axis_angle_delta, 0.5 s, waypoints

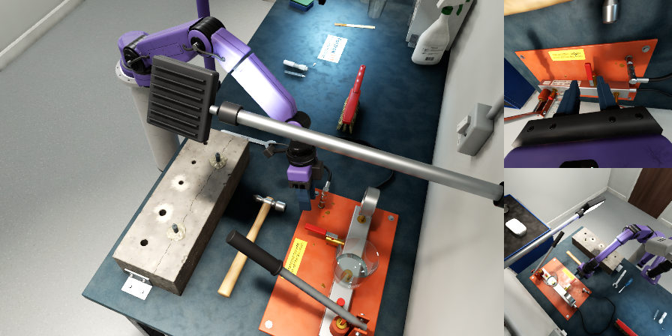R 258 633 148, 24 29 -93, -97 -1 -26, 33. Camera 774 696 983, -54 -22 -81, -38 93 0

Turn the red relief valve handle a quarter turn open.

position: -0.5 -1.3 1.8; rotation: -0.74 0.61 0.30 0.2; gripper: 9.4
